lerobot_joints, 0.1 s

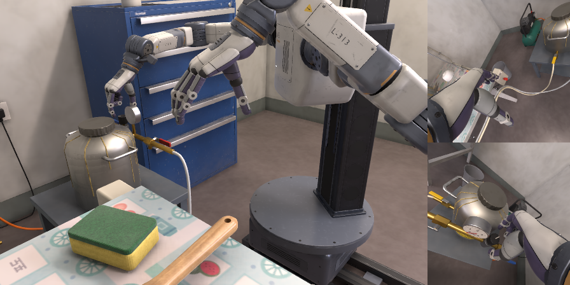R joints 87 35 -88 86 -105 54 -158, 653 -92 243, -1 1 -100, 83 56 0, 36, tips 15 11 125, 15 81 125, 6 44 74, -10 40 66, -22 39 60. L joints -13 80 52 115 84 -94 17, 413 474 418, 0 0 -100, -100 0 0, 96, tips 15 12 123, 21 -106 124, 4 -106 125, -13 -107 122, -28 -104 102. Torso joints 377. Base. Camera 482 1045 621, -11 -90 -42, -99 13 -4
{"right_j1.pos": 86.7, "right_j2.pos": 34.7, "right_j3.pos": -88.4, "right_j4.pos": 86.2, "right_j5.pos": -104.9, "right_j6.pos": 54.3, "right_j7.pos": -158.3, "right_grip.pos": 37, "right_thumb_x.pos": 15.2, "right_thumb_y.pos": 11.4, "right_thumb_z.pos": 124.7, "right_index_x.pos": 15.3, "right_index_y.pos": 80.9, "right_index_z.pos": 125.4, "right_middle_x.pos": 6.2, "right_middle_y.pos": 43.6, "right_middle_z.pos": 74.5, "right_ring_x.pos": -10.0, "right_ring_y.pos": 40.0, "right_ring_z.pos": 66.4, "right_little_x.pos": -21.6, "right_little_y.pos": 38.8, "right_little_z.pos": 60.2, "left_j1.pos": -13.0, "left_j2.pos": 79.5, "left_j3.pos": 51.7, "left_j4.pos": 115.0, "left_j5.pos": 84.4, "left_j6.pos": -94.0, "left_j7.pos": 16.7, "left_grip.pos": 100, "left_thumb_x.pos": 15.0, "left_thumb_y.pos": 12.0, "left_thumb_z.pos": 123.1, "left_index_x.pos": 21.1, "left_index_y.pos": -105.6, "left_index_z.pos": 124.2, "left_middle_x.pos": 4.0, "left_middle_y.pos": -106.2, "left_middle_z.pos": 125.3, "left_ring_x.pos": -12.6, "left_ring_y.pos": -106.9, "left_ring_z.pos": 121.5, "left_little_x.pos": -28.2, "left_little_y.pos": -104.4, "left_little_z.pos": 102.2, "t1.pos": 377.4, "forward.pos": 0.0, "left.pos": 0.0, "turn_left.pos": 0.0}

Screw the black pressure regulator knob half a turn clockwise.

{"right_j1.pos": 86.0, "right_j2.pos": 34.6, "right_j3.pos": -89.1, "right_j4.pos": 86.4, "right_j5.pos": -106.5, "right_j6.pos": 53.7, "right_j7.pos": -157.5, "right_grip.pos": 28, "right_thumb_x.pos": 15.2, "right_thumb_y.pos": 19.4, "right_thumb_z.pos": 124.7, "right_index_x.pos": 15.3, "right_index_y.pos": 75.9, "right_index_z.pos": 125.4, "right_middle_x.pos": 6.5, "right_middle_y.pos": 43.3, "right_middle_z.pos": 75.1, "right_ring_x.pos": -10.1, "right_ring_y.pos": 40.0, "right_ring_z.pos": 66.4, "right_little_x.pos": -21.4, "right_little_y.pos": 38.8, "right_little_z.pos": 60.0, "left_j1.pos": -13.0, "left_j2.pos": 79.5, "left_j3.pos": 51.7, "left_j4.pos": 115.1, "left_j5.pos": 84.4, "left_j6.pos": -94.0, "left_j7.pos": 16.7, "left_grip.pos": 100, "left_thumb_x.pos": 15.0, "left_thumb_y.pos": 11.9, "left_thumb_z.pos": 123.1, "left_index_x.pos": 21.1, "left_index_y.pos": -105.6, "left_index_z.pos": 124.2, "left_middle_x.pos": 4.0, "left_middle_y.pos": -106.2, "left_middle_z.pos": 125.3, "left_ring_x.pos": -12.6, "left_ring_y.pos": -106.9, "left_ring_z.pos": 121.5, "left_little_x.pos": -28.2, "left_little_y.pos": -104.3, "left_little_z.pos": 102.2, "t1.pos": 377.4, "forward.pos": -0.1, "left.pos": 0.1, "turn_left.pos": 0.0}
